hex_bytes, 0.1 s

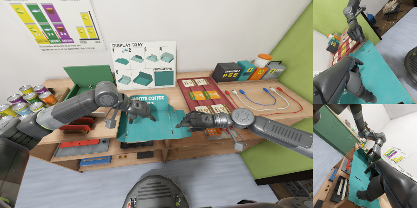R 135 449 245, -48 86 18, -87 -49 2, 39, tips 15 10 124, 15 84 126, 6 44 74, -10 40 66, -22 39 60. L -63 437 279, -1 99 10, -99 1 -12, 71, tips 15 12 123, 15 -106 124, 7 -43 74, -10 -40 66, -21 -39 60. Base. Head -5 44. Camera 495, 0 74 67, 100 -1 0

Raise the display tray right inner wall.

7F87B67E67C27F38149818008008008008008008008008008008008008008008008077E9843800800800422800800800800800800800800800800800800800800800800800800800800
